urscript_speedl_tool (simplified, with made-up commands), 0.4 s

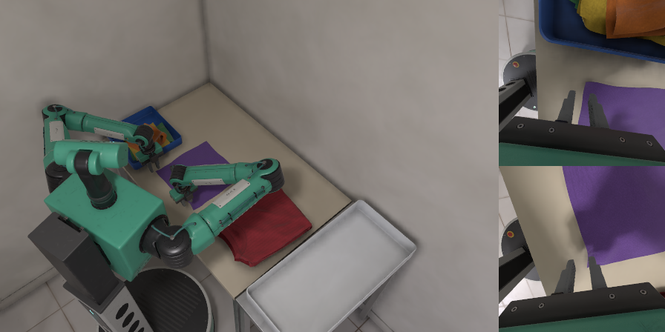R -272 1491 968, 0 100 9, 77 -6 64, 24. L -438 1492 1152, 4 100 -5, 77 0 64, 23. Base. Camera 1543, 0 79 61, 100 0 0

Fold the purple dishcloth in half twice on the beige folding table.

right: speedl(in_tool([0.001, 0.006, -0.044, 0.11, 0.00, 0.01]), a=5)
right: rq_move(187)
left: speedl(in_tool([-0.004, 0.003, -0.043, -0.01, 0.00, 0.00]), a=5)
left: rq_move(192)
set_base([0.000, 0.000, 0.000])
